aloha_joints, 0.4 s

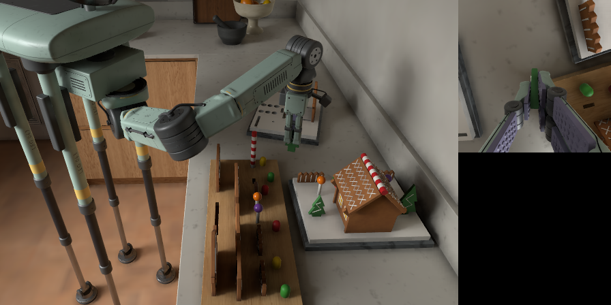R joints 29 108 -72 95 -69 106 59, 676 182 112, 0 0 -100, 23 -97 0, 7. Torso joints 618. Base. Camera 977 -648 682, -43 69 -59, 85 53 0
[0.503, 1.892, -1.254, 1.658, -1.208, 1.844, 1.025, 0.06, 0.618, 0.000, 0.000, 0.000]

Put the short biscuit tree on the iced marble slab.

[0.342, 1.879, -1.271, 1.586, -1.248, 1.852, 0.544, 0.04, 0.618, 0.000, 0.000, 0.000]
